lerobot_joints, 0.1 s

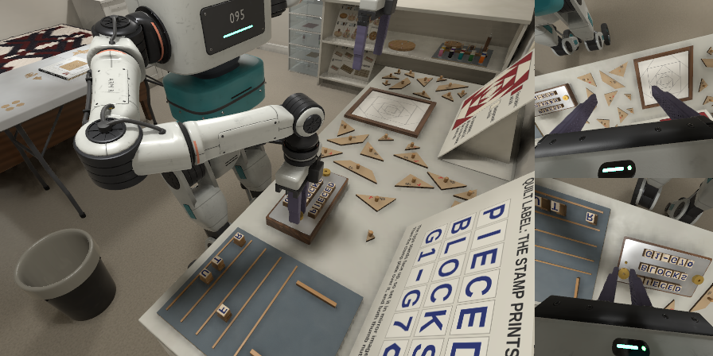R joints 79 39 -89 105 -100 87 -125, 436 -152 855, 0 0 -100, -21 98 0, 25. L joints 105 78 -83 123 -75 106 -132, 339 340 1037, 0 0 -100, 0 100 0, 128. Torso joints 359. Base. Camera 691 -540 1387, -49 56 -67, 77 63 -4
{"right_j1.pos": 78.6, "right_j2.pos": 38.7, "right_j3.pos": -88.5, "right_j4.pos": 105.0, "right_j5.pos": -99.8, "right_j6.pos": 86.8, "right_j7.pos": -125.5, "right_grip.pos": 19, "left_j1.pos": 104.6, "left_j2.pos": 77.6, "left_j3.pos": -82.7, "left_j4.pos": 123.1, "left_j5.pos": -75.1, "left_j6.pos": 106.1, "left_j7.pos": -132.1, "left_grip.pos": 100, "t1.pos": 358.8, "forward.pos": 0.0, "left.pos": 0.0, "turn_left.pos": 0.0}

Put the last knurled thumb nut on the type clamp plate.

{"right_j1.pos": 78.8, "right_j2.pos": 39.4, "right_j3.pos": -89.0, "right_j4.pos": 106.7, "right_j5.pos": -99.8, "right_j6.pos": 86.6, "right_j7.pos": -133.3, "right_grip.pos": 12, "left_j1.pos": 104.6, "left_j2.pos": 77.6, "left_j3.pos": -82.7, "left_j4.pos": 123.1, "left_j5.pos": -75.2, "left_j6.pos": 106.1, "left_j7.pos": -132.1, "left_grip.pos": 100, "t1.pos": 358.8, "forward.pos": 0.0, "left.pos": 0.0, "turn_left.pos": 0.0}
